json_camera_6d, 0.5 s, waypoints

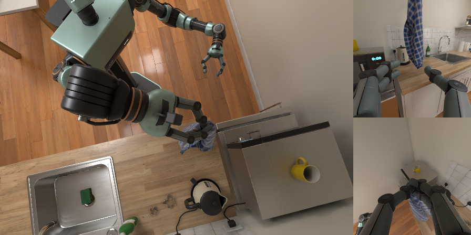R 60 18 416, 83 25 50, -27 96 -2, 0, tips 0 -1 145, 12 2 146, -12 4 147. L 187 -243 1011, -21 97 -15, -98 -19 10, 50, tips 0 34 145, 12 -33 147, -12 -33 147. Camera 1225, 0 -17 -99
{"right": {"position": [0.060, 0.018, 0.416], "rotation": [0.485, 0.122, -0.866, -0.274, 0.962, -0.017], "gripper": 0.000, "thumb": [0.000, -0.001, 0.145], "index": [0.012, 0.002, 0.146], "middle": [-0.012, 0.004, 0.147]}, "left": {"position": [0.187, -0.243, 1.011], "rotation": [-0.070, -0.172, -0.983, -0.976, -0.193, 0.104], "gripper": 0.050, "thumb": [0.000, 0.034, 0.145], "index": [0.012, -0.033, 0.147], "middle": [-0.012, -0.033, 0.147]}}

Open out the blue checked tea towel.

{"right": {"position": [0.066, 0.013, 0.415], "rotation": [0.358, 0.434, -0.827, -0.407, 0.869, 0.280], "gripper": 0.000, "thumb": [0.000, 0.031, 0.120], "index": [0.012, -0.024, 0.130], "middle": [-0.012, -0.023, 0.130]}, "left": {"position": [0.187, -0.243, 1.011], "rotation": [-0.070, -0.172, -0.983, -0.976, -0.193, 0.103], "gripper": 0.050, "thumb": [0.000, 0.034, 0.145], "index": [0.012, -0.033, 0.147], "middle": [-0.012, -0.033, 0.147]}}
